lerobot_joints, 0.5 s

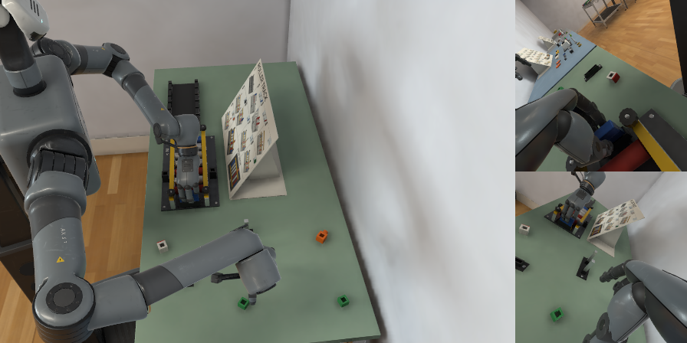R joints -31 85 17 113 114 -57 -60, 407 -421 953, 0 -1 -100, 50 87 -1, 71, tips 17 -13 122, 29 105 124, 6 44 75, -13 40 67. L joints 41 49 -73 122 71 -52 -38, 357 -3 840, 4 1 -100, 34 94 2, 15, tips 17 -30 123, 25 -62 125, 6 -61 125, -14 -43 56. Torso joints 716. Base. Camera 169 -945 1932, 29 63 -72, 91 -41 1
{"right_j1.pos": -31.3, "right_j2.pos": 84.7, "right_j3.pos": 17.4, "right_j4.pos": 113.3, "right_j5.pos": 114.5, "right_j6.pos": -57.0, "right_j7.pos": -59.6, "right_grip.pos": 74, "right_thumb_x.pos": 17.2, "right_thumb_y.pos": -12.9, "right_thumb_z.pos": 121.8, "right_index_x.pos": 29.0, "right_index_y.pos": 105.5, "right_index_z.pos": 123.6, "right_middle_x.pos": 5.6, "right_middle_y.pos": 43.8, "right_middle_z.pos": 75.1, "right_ring_x.pos": -13.1, "right_ring_y.pos": 39.8, "right_ring_z.pos": 67.0, "left_j1.pos": 40.8, "left_j2.pos": 49.1, "left_j3.pos": -73.4, "left_j4.pos": 121.6, "left_j5.pos": 71.4, "left_j6.pos": -51.9, "left_j7.pos": -38.4, "left_grip.pos": 15, "left_thumb_x.pos": 16.9, "left_thumb_y.pos": -30.1, "left_thumb_z.pos": 123.3, "left_index_x.pos": 24.8, "left_index_y.pos": -61.6, "left_index_z.pos": 124.5, "left_middle_x.pos": 5.6, "left_middle_y.pos": -60.9, "left_middle_z.pos": 125.2, "left_ring_x.pos": -13.5, "left_ring_y.pos": -42.6, "left_ring_z.pos": 56.0, "t1.pos": 716.0, "forward.pos": 0.0, "left.pos": 0.0, "turn_left.pos": 0.0}

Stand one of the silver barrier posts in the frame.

{"right_j1.pos": -31.3, "right_j2.pos": 84.7, "right_j3.pos": 17.4, "right_j4.pos": 113.3, "right_j5.pos": 114.5, "right_j6.pos": -57.0, "right_j7.pos": -59.6, "right_grip.pos": 74, "right_thumb_x.pos": 17.2, "right_thumb_y.pos": -11.6, "right_thumb_z.pos": 122.6, "right_index_x.pos": 29.0, "right_index_y.pos": 104.6, "right_index_z.pos": 124.3, "right_middle_x.pos": 5.6, "right_middle_y.pos": 43.7, "right_middle_z.pos": 75.3, "right_ring_x.pos": -13.2, "right_ring_y.pos": 40.4, "right_ring_z.pos": 66.9, "left_j1.pos": 40.8, "left_j2.pos": 49.1, "left_j3.pos": -73.4, "left_j4.pos": 121.6, "left_j5.pos": 71.4, "left_j6.pos": -51.9, "left_j7.pos": -38.4, "left_grip.pos": 25, "left_thumb_x.pos": 16.9, "left_thumb_y.pos": -26.1, "left_thumb_z.pos": 123.3, "left_index_x.pos": 24.9, "left_index_y.pos": -66.9, "left_index_z.pos": 124.5, "left_middle_x.pos": 5.6, "left_middle_y.pos": -67.0, "left_middle_z.pos": 125.0, "left_ring_x.pos": -13.5, "left_ring_y.pos": -40.3, "left_ring_z.pos": 64.6, "t1.pos": 716.0, "forward.pos": 0.0, "left.pos": 0.0, "turn_left.pos": 0.0}
